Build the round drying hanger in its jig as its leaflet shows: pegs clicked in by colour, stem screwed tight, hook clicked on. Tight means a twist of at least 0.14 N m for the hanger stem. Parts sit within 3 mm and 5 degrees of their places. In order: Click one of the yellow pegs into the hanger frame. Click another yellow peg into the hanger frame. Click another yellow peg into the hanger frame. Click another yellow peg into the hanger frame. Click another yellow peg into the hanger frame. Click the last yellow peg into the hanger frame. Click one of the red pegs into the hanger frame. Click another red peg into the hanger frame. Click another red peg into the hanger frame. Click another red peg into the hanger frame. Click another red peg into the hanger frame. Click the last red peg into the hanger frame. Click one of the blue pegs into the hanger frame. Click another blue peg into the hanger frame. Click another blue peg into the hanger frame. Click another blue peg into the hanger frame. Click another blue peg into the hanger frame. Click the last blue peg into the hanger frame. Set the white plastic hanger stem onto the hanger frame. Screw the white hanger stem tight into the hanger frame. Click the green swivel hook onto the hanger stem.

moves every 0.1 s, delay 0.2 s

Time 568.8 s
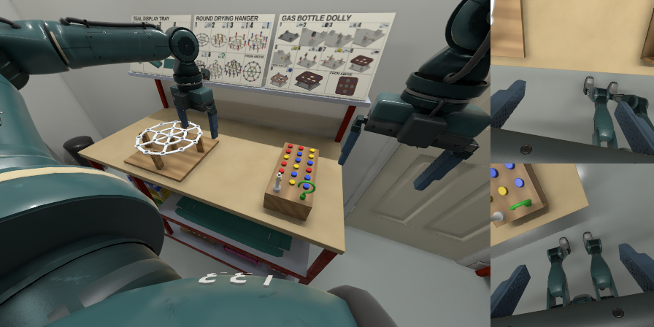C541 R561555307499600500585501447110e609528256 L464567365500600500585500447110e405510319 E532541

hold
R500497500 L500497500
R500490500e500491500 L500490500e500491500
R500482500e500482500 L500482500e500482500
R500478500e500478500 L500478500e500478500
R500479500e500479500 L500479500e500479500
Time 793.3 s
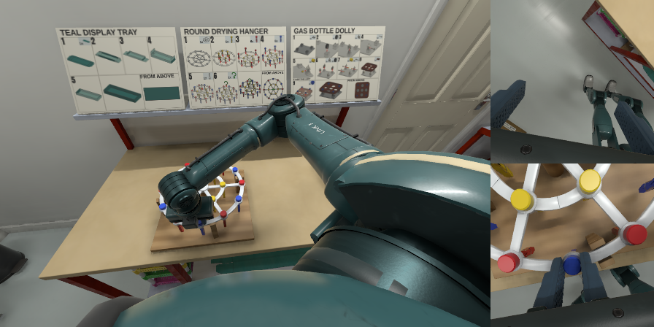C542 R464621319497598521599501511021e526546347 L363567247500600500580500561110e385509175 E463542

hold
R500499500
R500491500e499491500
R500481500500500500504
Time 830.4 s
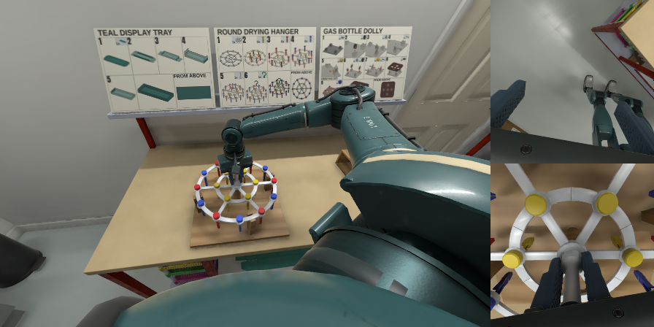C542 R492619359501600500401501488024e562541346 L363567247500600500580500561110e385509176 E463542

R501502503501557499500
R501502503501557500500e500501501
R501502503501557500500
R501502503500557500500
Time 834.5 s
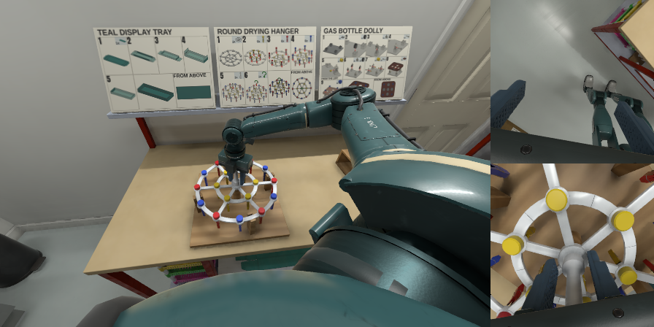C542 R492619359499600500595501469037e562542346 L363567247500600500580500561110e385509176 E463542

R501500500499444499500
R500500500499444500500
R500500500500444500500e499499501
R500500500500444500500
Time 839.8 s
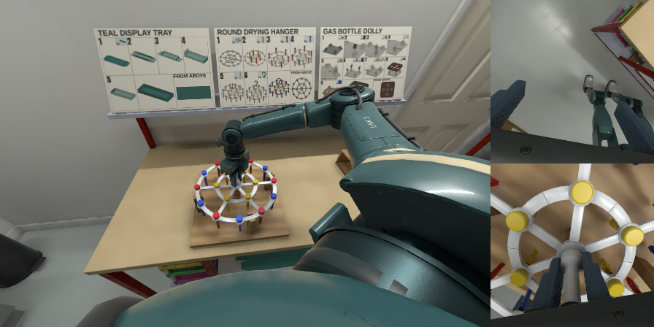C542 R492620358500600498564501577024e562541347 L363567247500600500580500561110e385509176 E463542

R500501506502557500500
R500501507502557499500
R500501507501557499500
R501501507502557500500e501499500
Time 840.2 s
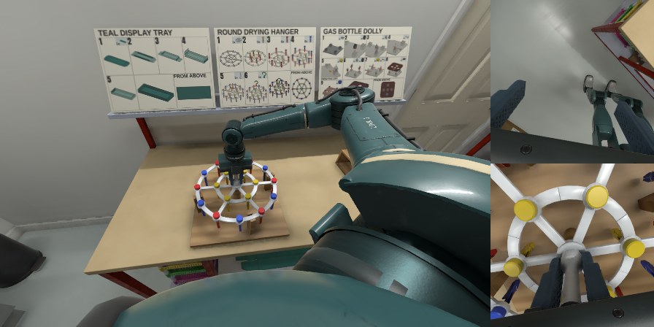C542 R491620358499600499600501505024e562542347 L363567247500600500580500561110e385509176 E463542

R501500507502557500500e500498500
R502500507502557499500e500499500
R502500506502551499500e500500500
R502500506502540499500
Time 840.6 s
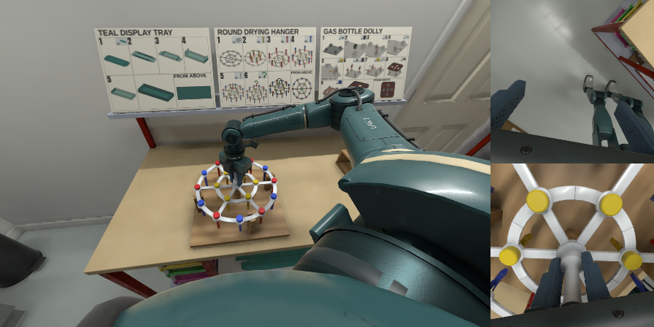C542 R491620359499600499571500430024e562542346 L363567247500600500580500561110e385509176 E463542

R502500506501526499500
R502500506501512500500
R502500505501504500500
hold
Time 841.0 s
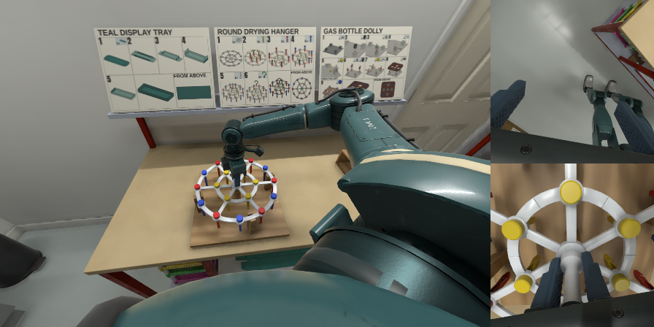C542 R491620359500600500530500405024e562542346 L363567247500600500580500561110e385509176 E463542

hold
R502500505501501499515
R502500505501501499513
hold
hold
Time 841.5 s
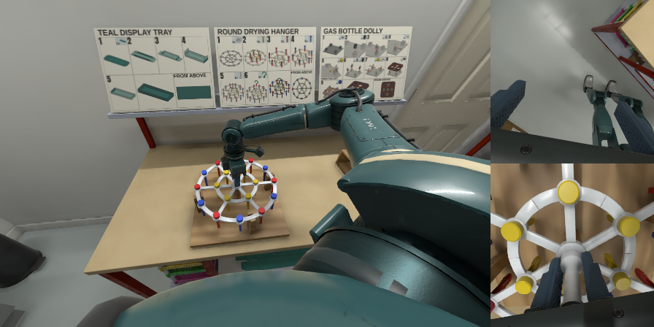C542 R491620359500600500529500404027e562542346 L363567247500600500580500561110e385509176 E463542

R500499500
R501499501
R501499501500490500500
R501499501500473500500
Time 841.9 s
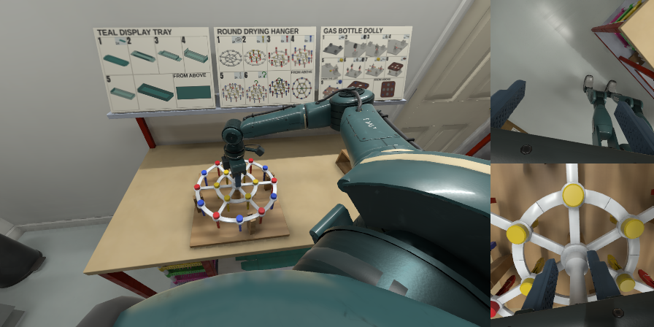C542 R492619360500600501528501404037e562542346 L363567247500600500580500561110e385509175 E463542

R500500500500458500500
R500500499500449500500e501498500
R500500499500446500500
R499500500499444500500
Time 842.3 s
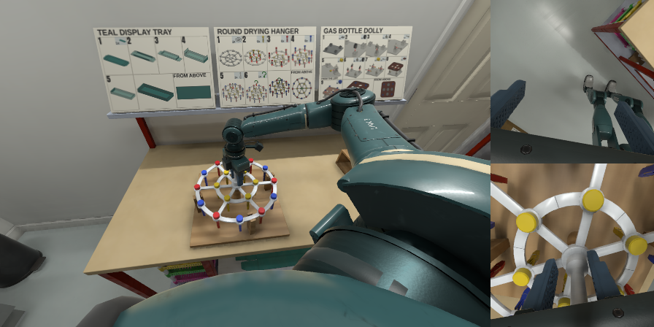C542 R492619360500600501567501426037e562542346 L363567247500600500580500561110e385509175 E463542

R500501500499444500500e499497501
R500500499500444500500
R500500499500444500500
R500500500500444500500
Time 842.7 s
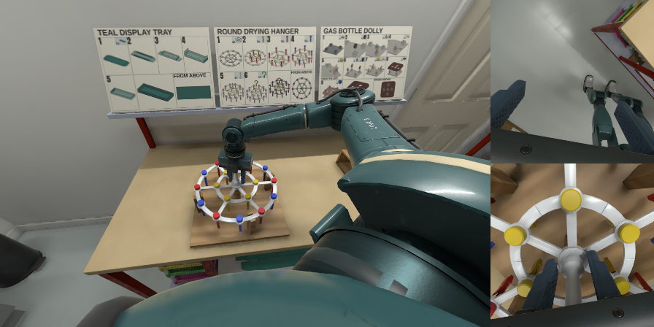C542 R492619360500600500599500489037e562542346 L363567247500600500580500561110e385509175 E463542

R500500501500445500500e499498501
R500501500500445500500
R499500500500445500500
R500500500500445499500
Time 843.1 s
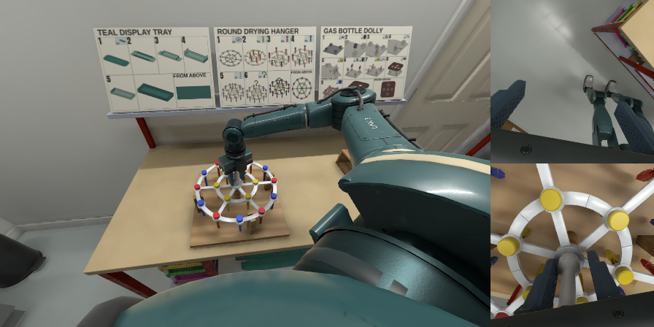C542 R492619360500600500575501566037e562541346 L363567247500600500580500561110e385509175 E463542

R500500500500444499500e499498501
R500500500499444500500
R500499500499444500500
R500500501500444500500e499499501
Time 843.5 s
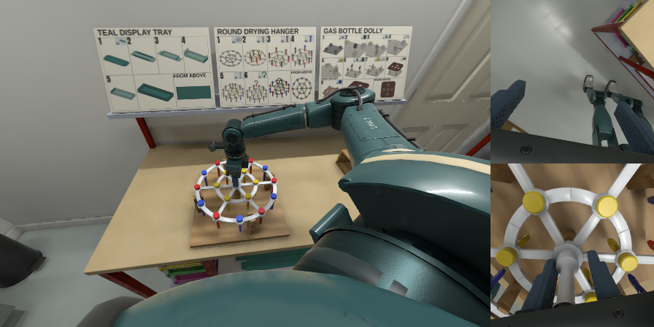C542 R492620360501600499503500600037e562541346 L363567247500600500580500561110e385509175 E463542

R500500501500444500500
R500500500500444500500
R501501499500445500500e500498501
R500500500500445500500
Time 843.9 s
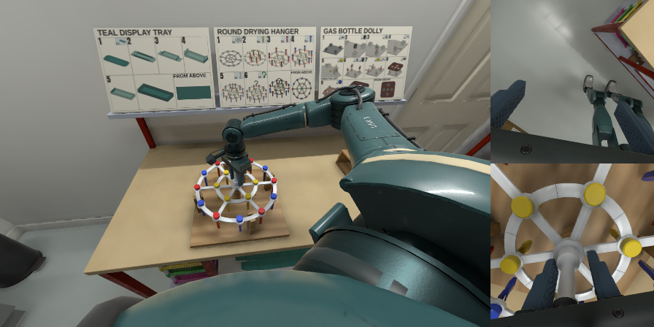C542 R492619360501600499421501562037e562542346 L363567247500600500580500561110e385509175 E463542

R499499501500444500500
R500500500500444500500
R501500500500445500500e500498500 Le501500500
R501500500500444500500
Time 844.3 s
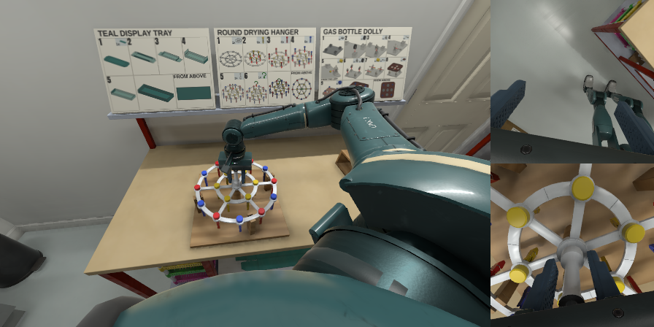C542 R492620360501600500400502494037e562541346 L363568247500600500580500561110e385509175 E463542

R500499500499450500500
R500499500499462500500
R500500500500476500500
R501501500500489500500
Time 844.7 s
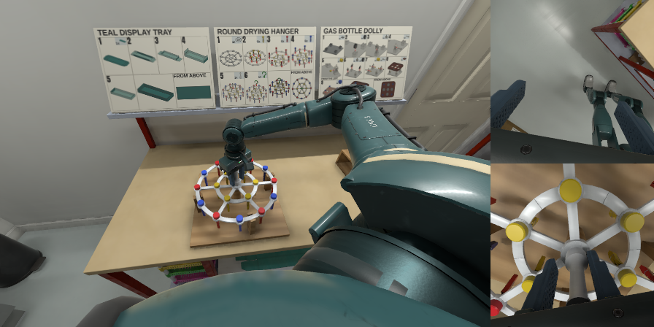C542 R492619360501600501434501425037e562541346 L363567247500600500580500561110e385509175 E463542

hold
hold
R500500500500500500494
hold
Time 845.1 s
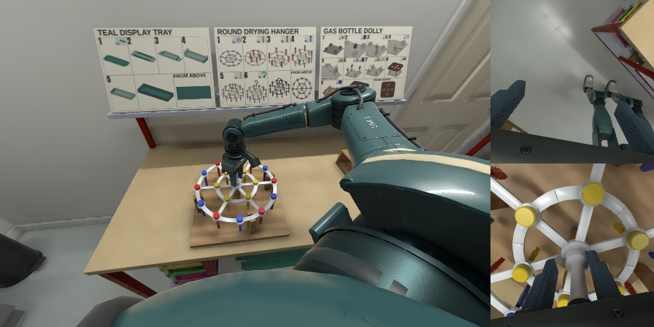C542 R492619360501600501452501412037e562541346 L363567247500600500580500561110e385509176 E463542

R501500502501500500494
hold
R502500504501501499494
hold
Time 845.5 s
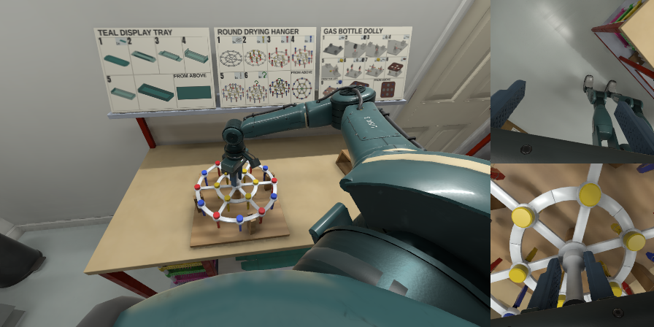C542 R492619359500600500453501412029e562541346 L363567247500600500580500561110e385509176 E463542

R502500505501501500494
hold
R502501505501500500494
hold
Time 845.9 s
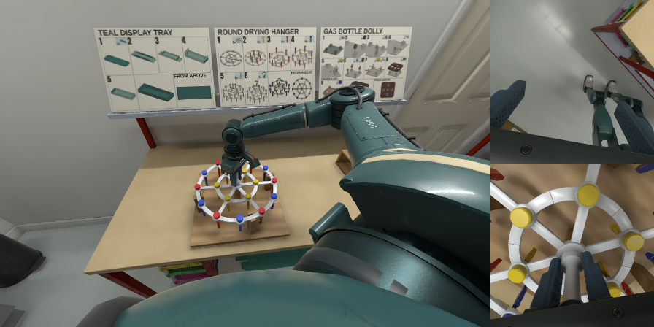C542 R492619359500600500452500412025e562541346 L363567247500600500580500561110e385509176 E463542

R503502504501511499500e499498501
R503502505501528499500e500498500
R503502504501542499500e501500500
R503502504501552499500
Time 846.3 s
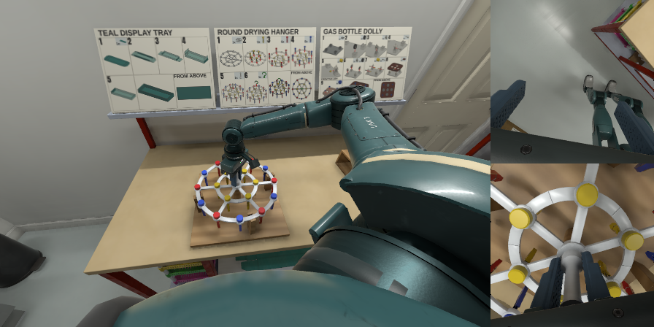C542 R492620359500600500448501415025e562541346 L363567247500600500580500561110e385509176 E463542

R503502504501556499500e500500501
R502502504501557499500e500499500
R502502504501557499500e500500500
R502502504501557499500e500501500
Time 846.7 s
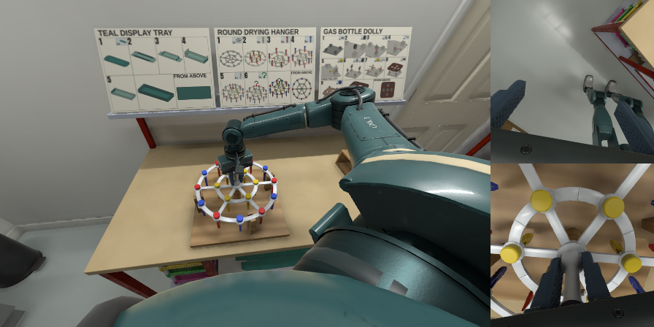C542 R492620359501600500405501468025e562541346 L363567247500600500580500561110e385509176 E463542

R502502504501557499500e499500500
R502502504501557499500e499500500
R502502505501557499500e500500501
R501502505501557499500e499501500
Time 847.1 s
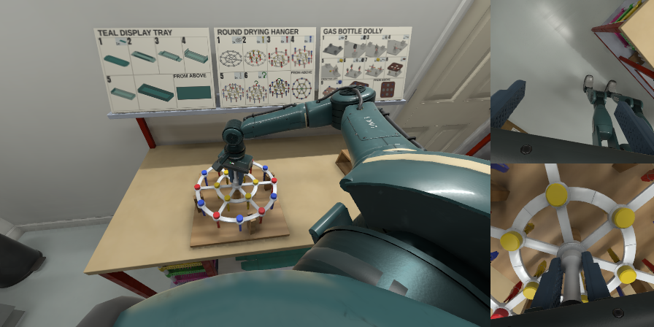C542 R492620359501600499412501548025e562541346 L363567247500600500580500561110e385509176 E463542

R501502505501558499500e499501500
R501502505501557500500
R501502505501557500500
R501502505501557500500e501500500
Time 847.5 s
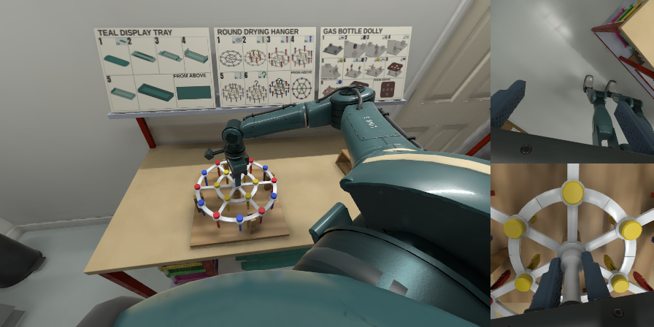C542 R492619359501600499486501599025e562541347 L363567247500600500580500561110e385509176 E463542

R501502506501558500500e499497501
R501502506501557499500
R501502506501557499500
R501503506502558500500
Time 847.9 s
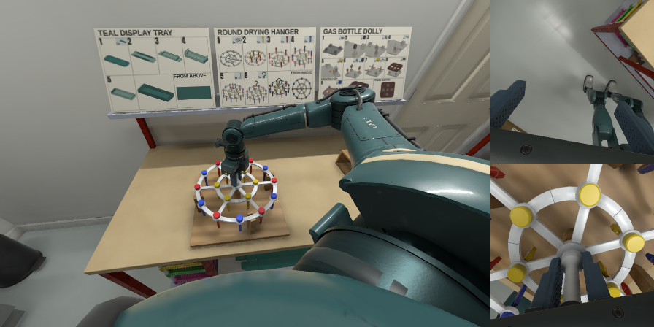C542 R492620359500600498555501583025e562541347 L363567247500600500580500561110e385509176 E463542

R501502506502558500500
R501502506502557499500e501500500
R502502506501557499500e500499500
R502502506501557499500e500500500
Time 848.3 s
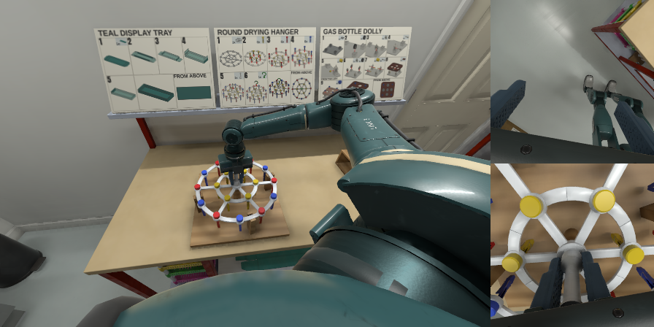C542 R492620359499600499599501515025e562543346 L363567247500600500580500561110e385509176 E463542

R502502506502557499500e501498500
R502502506502557499500
R502501505502550499500
R502501505501540499500
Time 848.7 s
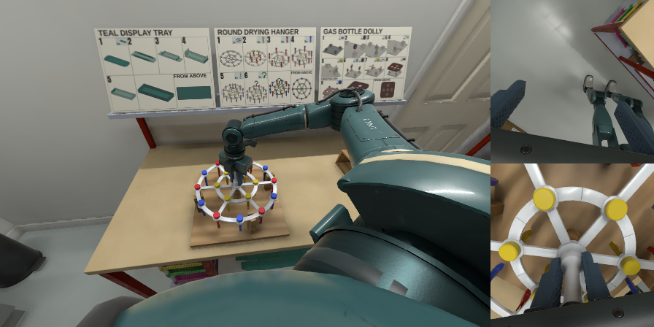C542 R492620359499600500571500430025e562542346 L363567247500600500580500561110e385509176 E463542

R502502505501526500500
R502501505501512500500
hold
hold
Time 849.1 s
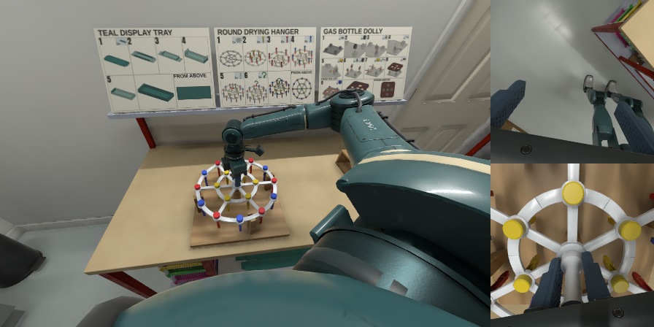C542 R491620359500600500532500405025e562543346 L363567247500600500580500561110e385509176 E463542

R502501505501501499514
R502501505501501499513
hold
hold
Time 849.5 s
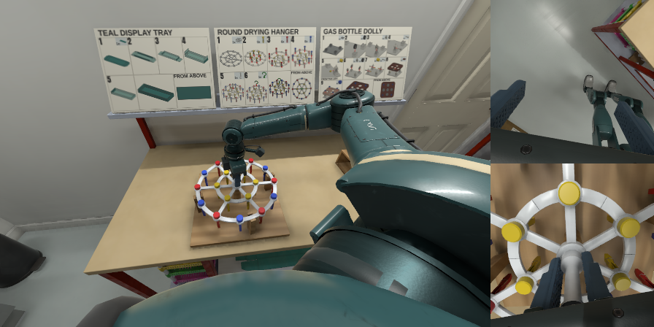C542 R492620360500600500529500404030e562543346 L363567247500600500580500561110e385509176 E463542

R500500500
hold
R500501500500491500500
R500500500500475500500e501497500
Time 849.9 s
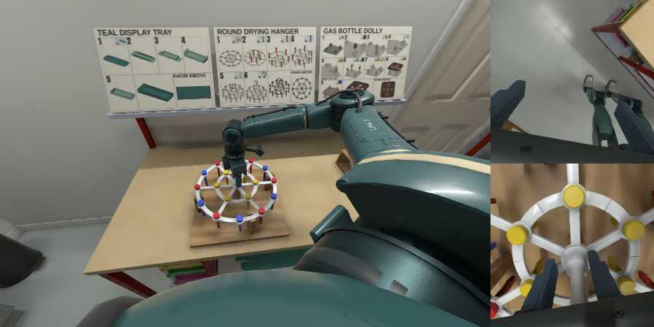C542 R492620360500600501529500404038e562543346 L363567247500600500580500561110e385509176 E463542

R500499500500462500500
R500499500500454500500
R500500499500450500500e501498500
R501500500500448500500
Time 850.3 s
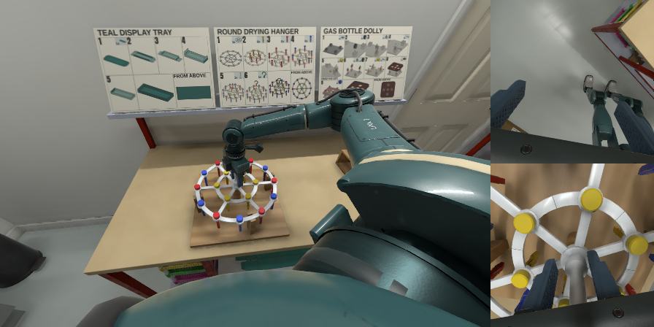C542 R492620360500600501564501423038e562543346 L363567247500600500580500561110e385509176 E463542

R500500500499449500500
R500500500499448500500
R499500500500448500500e498497501
R499500500500449500500
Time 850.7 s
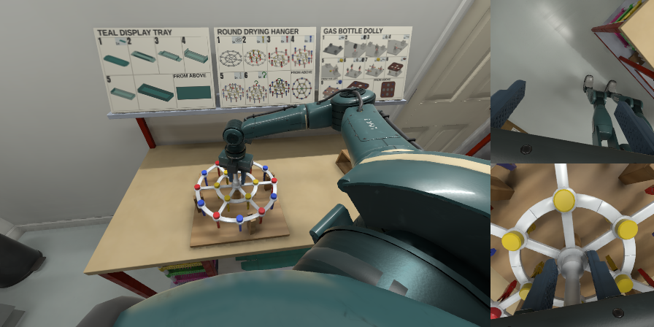C542 R492620360500600500598500480038e562542346 L363567247500600500580500561110e385509176 E463542

R499500500500449500500
R500500501500448500500
R501500500500448500500e498498501
R500500500500449499500
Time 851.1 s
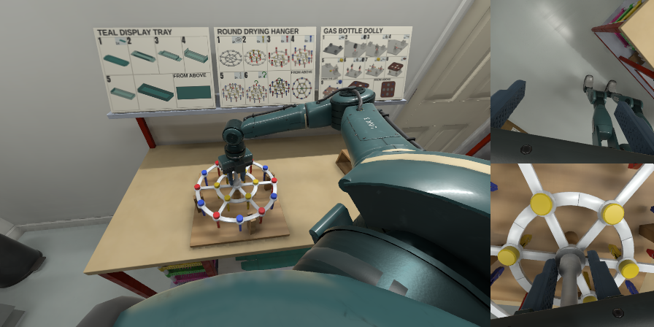C542 R492620360500600500585501553038e562542346 L363567247500600500580500561110e385509175 E463542

R499499500500449500500
R500500500499449500500
R500500500500448500500e500498501
R500500500500448500500
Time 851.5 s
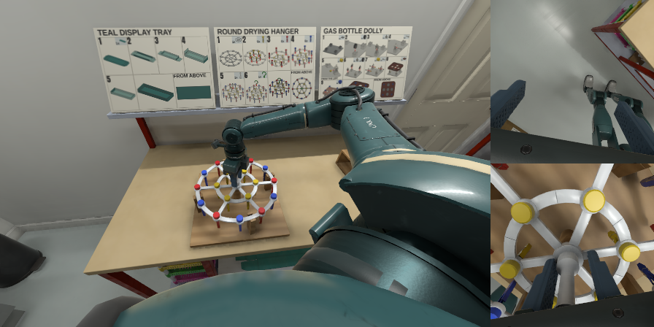C542 R492620360500600499515501599038e562542346 L363567247500600500580500561110e385509176 E463542

R500500500500448500500
R501501500500449500500
R500500500500454500500e499499501
R500500500500465500500
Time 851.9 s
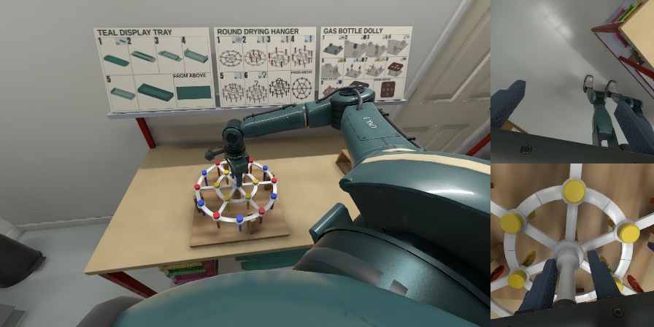C542 R492620360501600499442501582038e562542346 L363567247500600500580500561110e385509176 E463542

R499500500500477500500
hold
R500500500500498500500
hold
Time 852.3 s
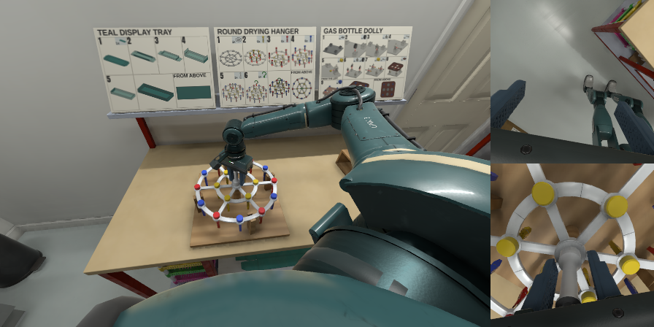C542 R492620360501600500413501549038e562541346 L363567247500600500580500561110e385509176 E463542

R500500500500500500494
hold
R500500500500500500494
hold
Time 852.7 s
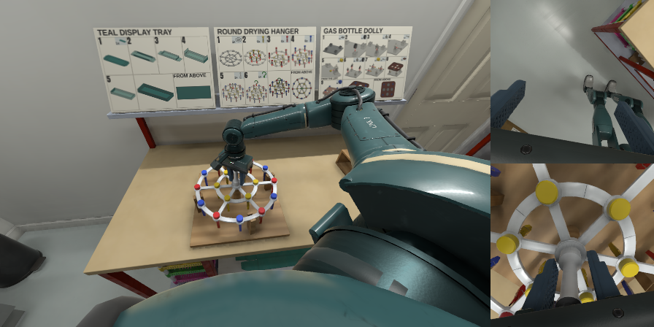C542 R492620360501600500412501548032e562541346 L363567247500600500580500561110e385509175 E463542

R500500500500500500494
hold
hold
hold
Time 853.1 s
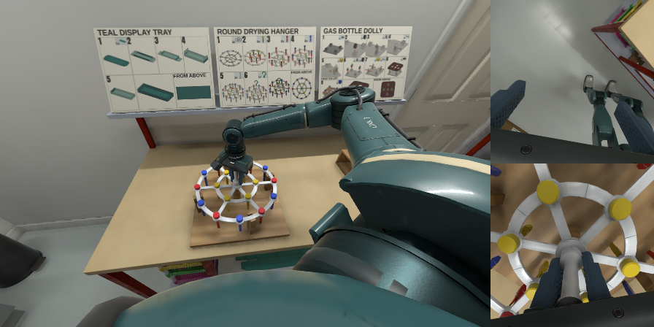C542 R492620360501600500412501548025e562541346 L363567247500600500580500561110e385509176 E463542

R499501501500500500494
R499505501
R500506501500510500500
R500506501500526500500e499499501
R500506501500539500500
R499507501501547500500
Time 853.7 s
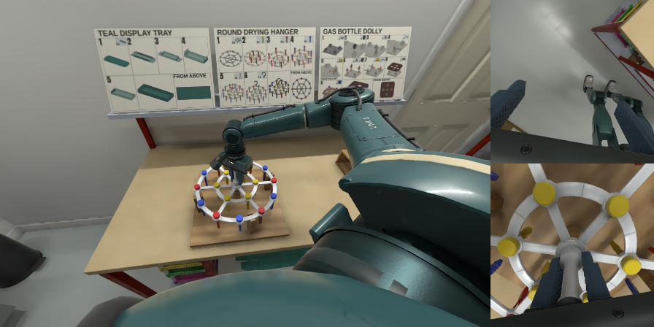C542 R492620360501600499422502562025e562541347 L363567247500600500580500561110e385509176 E463542

R498507502501551500500
R498506502501553500500e497502501
R497506503501553500500e499502500
R497506504501553501500e497502501
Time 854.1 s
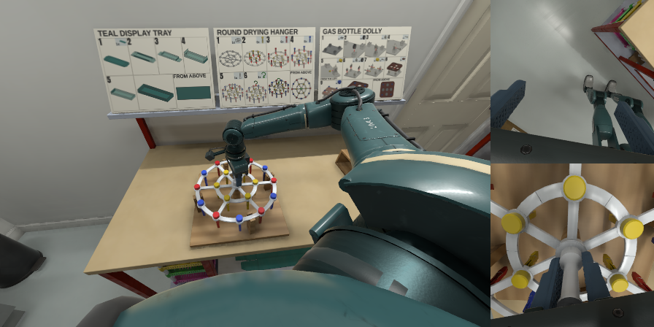C542 R492620360501600499472502596025e562542347 L363567247500600500580500561110e385509176 E463542

R497506505501553501500e499502500
R497506506502553500500e499503500
R497507507502553500500e497502501
R498507508502554500500
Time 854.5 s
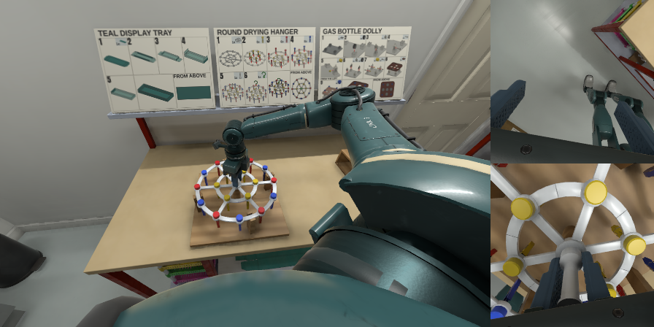C542 R492620359501600498547502588025e562542347 L363567247500600500580500561110e385509176 E463542

R499507508502553500500
R500506508502553500500
R501506508502553500500e500501500
R501506509502554500500
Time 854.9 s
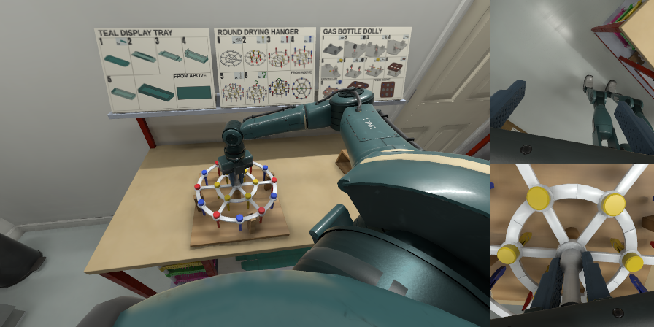C542 R492620359500600498595501531024e562542347 L363567247500600500580500561110e385509176 E463542

R502506509502553499500
R503506509502553499500
R503506508502548499500e501499500
R503506507502539499500
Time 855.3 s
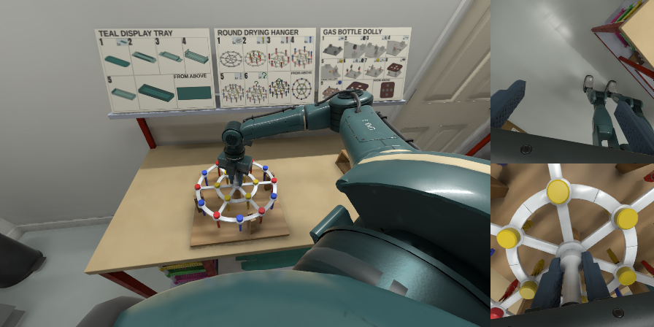C542 R491621359499600499586500448025e562544347 L363567247500600500580500561110e385509176 E463542

R502505506501525499500
R502505505501511500504
R501505504501504500500
hold
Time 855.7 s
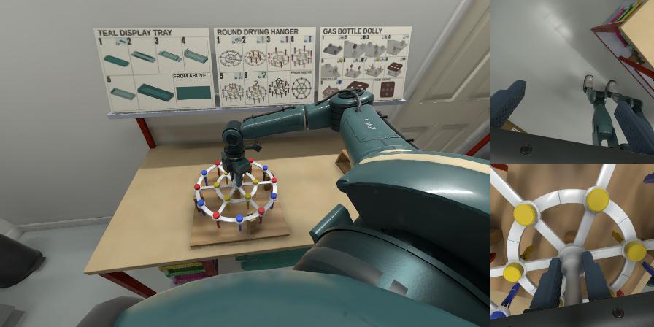C542 R492621359500600500561500420025e562543347 L363567247500600500580500561110e385509176 E463542

hold
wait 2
R500505504501511500500
R500505504501521500500
R500504503501523500500
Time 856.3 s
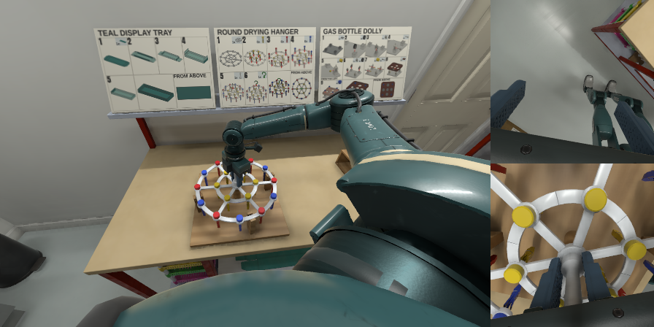C542 R492621359500600500560500420025e562543347 L363567247500600500580500561110e385509176 E463542

R499504503501518500500
R498504503501511500504
R498504503
hold
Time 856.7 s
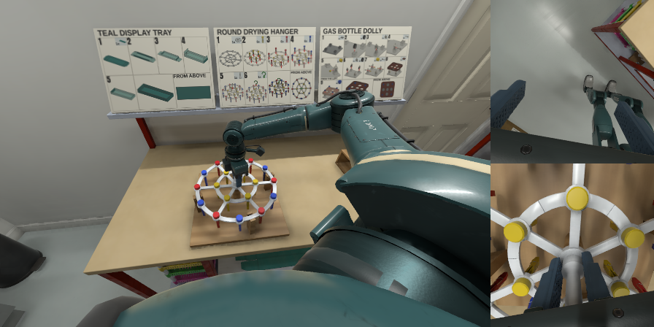C542 R492621359500600500536500407025e562544346 L363567247500600500580500561110e385509176 E463542

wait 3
R498502503
R498500503500501500515
R498499503
hold
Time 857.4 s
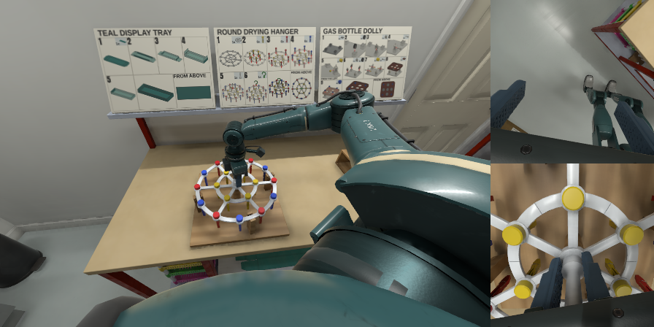C542 R492621359501600500533500405024e562544346 L363567247500600500580500561110e385509176 E463542

hold
R500499500
R500492500
R499483500500500500494
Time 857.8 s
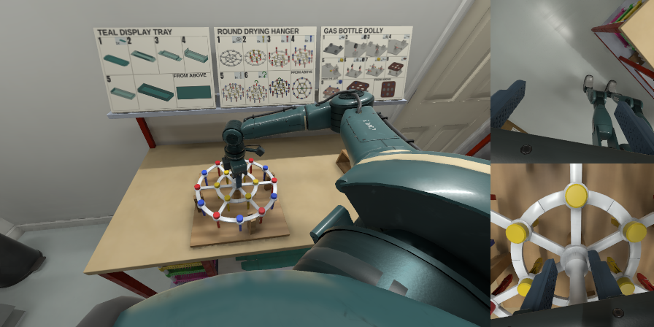C542 R492620360500600501532501405039e562543346 L363567247500600500580500561110e385509176 E463542

R500474500
R500467500500500500494e505485499 Le500500499
R500465500
R499466500
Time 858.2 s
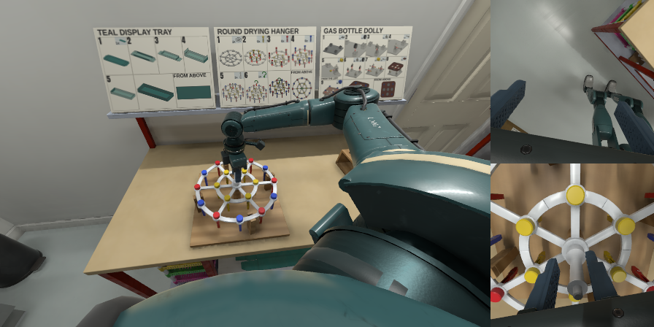C542 R492612360500600501532501405029e563541346 L363567247500600500580500561110e385509175 E463542

R500472501
R501479501
R501489501
hold
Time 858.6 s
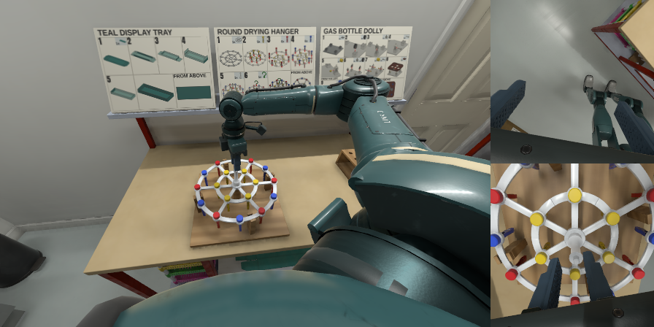C542 R492599360500600501532501405028e565536345 L363567247500600500580500561110e385509175 E463542

hold
R500500500
B500499500
B497495500
B493488500
